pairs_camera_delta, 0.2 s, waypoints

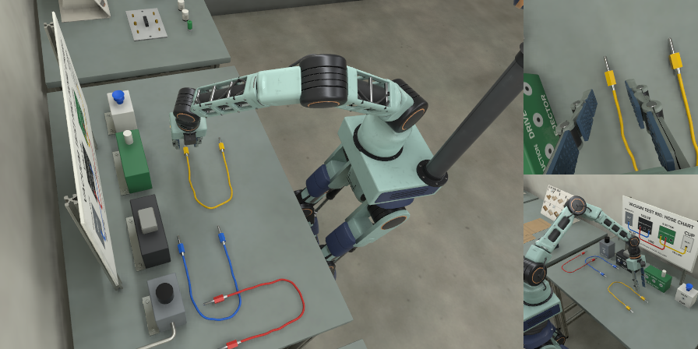R -234 -100 1205, -20 24 95, 96 -13 24, 45. Camera 1061, 13 -55 -82

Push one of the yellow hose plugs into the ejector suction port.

position x=-1 y=+1 z=+3 rotation rx=+0.0 ry=-0.1 rz=+0.0 grip=+3
